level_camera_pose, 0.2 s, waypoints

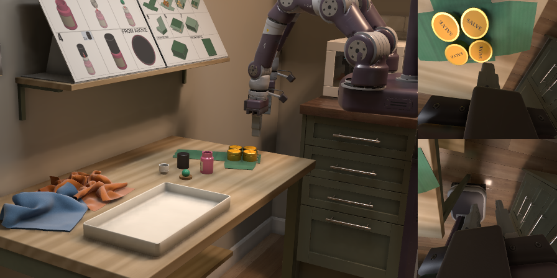R 239 437 2191, 1 100 0, 14 0 99, 30. L 182 476 1969, 0 100 0, 41 0 91, 0. Base. Camera 560, 1 25 97, 100 -3 0
R560609798501600500514500599030 L546619742500600500541500591000 B500500500

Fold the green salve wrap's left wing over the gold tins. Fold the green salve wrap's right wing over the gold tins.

R553620787500600500511500599030 L536621720500600498524502597000
